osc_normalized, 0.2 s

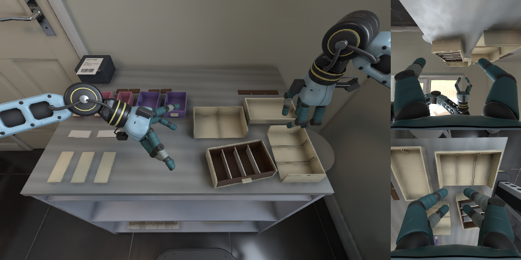R 458 -270 151, 1 1 -100, -100 0 -1, 27, tips 18 -22 131, 19 22 131, -19 22 131, -19 -22 131. L 409 54 128, 0 -79 -62, 100 0 0, 93, tips 19 47 131, 19 -62 131, -19 -94 113, -19 94 114. Base. Head 0 53. Camera 128 -1 532, 60 0 -80, 0 -100 0

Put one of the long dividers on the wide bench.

[-0.059, -0.090, 0.019, 0.000, 0.000, 0.000, 0.51, 0.000, 0.000, 0.000, 0.000, 0.000, 0.000, 0.000, 0.000, 0.000, 0.000, 0.000, 0.000, 0.000, 0.000, 0.000, 0.000, 0.000, 0.000, -0.67, 0.000, 0.000, 0.000, 0.000, 0.000, 0.000, 0.000, 0.000, 0.000, 0.000, 0.000, 0.000, 0.000, 0.000, 0.000, 0.000, 0.000]
